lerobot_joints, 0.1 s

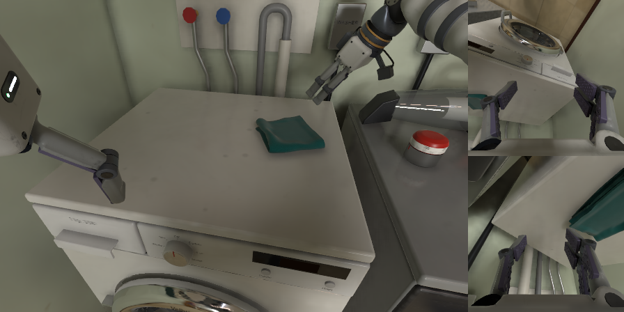R joints 139 69 71 51 -73 -76 -29, 510 -573 934, 50 9 -86, -17 98 0, 69. L joints 138 20 105 111 -76 -97 75, 344 6 1010, 32 -12 -94, 34 94 0, 99. Torso joints 391. Camera 130 -48 1167, 68 -44 -59, -55 -84 0
{"right_j1.pos": 138.8, "right_j2.pos": 68.7, "right_j3.pos": 71.2, "right_j4.pos": 51.2, "right_j5.pos": -72.7, "right_j6.pos": -75.9, "right_j7.pos": -29.0, "right_grip.pos": 57, "left_j1.pos": 138.0, "left_j2.pos": 19.8, "left_j3.pos": 105.2, "left_j4.pos": 111.3, "left_j5.pos": -75.9, "left_j6.pos": -97.0, "left_j7.pos": 75.3, "left_grip.pos": 82, "t1.pos": 390.5}

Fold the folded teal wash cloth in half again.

{"right_j1.pos": 140.1, "right_j2.pos": 68.7, "right_j3.pos": 69.9, "right_j4.pos": 55.7, "right_j5.pos": -75.0, "right_j6.pos": -76.3, "right_j7.pos": -21.9, "right_grip.pos": 55, "left_j1.pos": 137.9, "left_j2.pos": 19.9, "left_j3.pos": 105.2, "left_j4.pos": 111.4, "left_j5.pos": -75.9, "left_j6.pos": -97.0, "left_j7.pos": 75.3, "left_grip.pos": 82, "t1.pos": 390.5}
